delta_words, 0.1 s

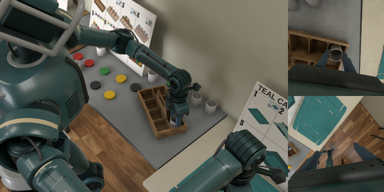R 201 781 399, 0 100 0, 8 0 -100, 110. L 131 1067 886, -1 100 0, 32 0 -95, 41. Base. Camera 1124, 1 73 69, 100 -1 0

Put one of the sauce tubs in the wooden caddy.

L down 6 tipaway 0 close 4 B500500500
